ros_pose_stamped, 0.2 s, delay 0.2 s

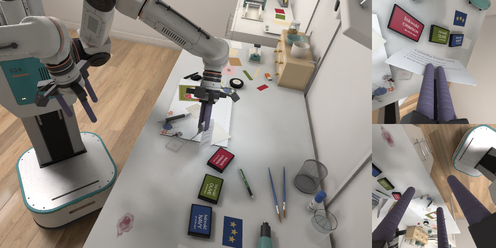R 484 85 1022, -1 22 -98, -37 -91 -20, 80. L 630 425 931, 41 -34 -85, 79 -33 52, 8. Camera 1124 -26 1552, -58 44 -68, 53 84 9
right_pose: {position: {x: 0.4836, y: 0.0852, z: 1.0217}, orientation: {x: -0.977, y: 0.186, z: 0.023, w: 0.107}}
right_gripper: {position: 0.0796}
left_pose: {position: {x: 0.6299, y: 0.4254, z: 0.9305}, orientation: {x: 0.811, y: 0.514, z: 0.086, w: 0.265}}
left_gripper: {position: 0.0085}

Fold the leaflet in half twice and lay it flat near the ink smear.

right_pose: {position: {x: 0.5166, y: 0.1030, z: 1.0522}, orientation: {x: -0.937, y: 0.299, z: 0.033, w: 0.176}}
right_gripper: {position: 0.0645}
left_pose: {position: {x: 0.6204, y: 0.3327, z: 0.9390}, orientation: {x: 0.801, y: 0.441, z: 0.120, w: 0.387}}
left_gripper: {position: 0.0045}
